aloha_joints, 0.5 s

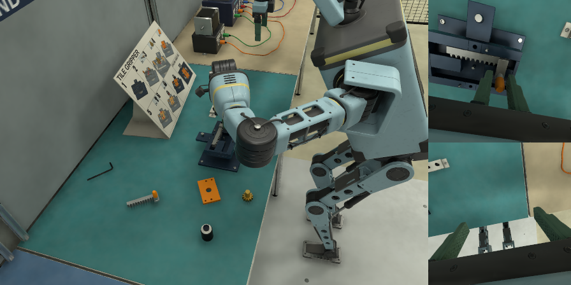R joints 139 36 -81 112 -65 103 -101, 409 -139 256, 0 0 -100, 0 -100 0, 110. L joints 122 52 -90 117 94 -92 -115, 449 228 94, 0 0 -100, -1 -100 0, 24. Torso joints 400. Base. Camera 176 1073 880, 26 -66 -70, -95 -30 -7
[2.121, 0.903, -1.567, 2.043, 1.640, -1.604, -2.010, 0.22, 2.427, 0.635, -1.417, 1.946, -1.136, 1.798, -1.755, 1.00, 0.400, 0.000, 0.000, 0.000]

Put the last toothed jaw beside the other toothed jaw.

[2.147, 0.903, -1.544, 2.037, 1.672, -1.635, -2.008, 0.28, 2.427, 0.636, -1.417, 1.947, -1.135, 1.798, -1.755, 1.00, 0.400, 0.000, 0.000, 0.000]
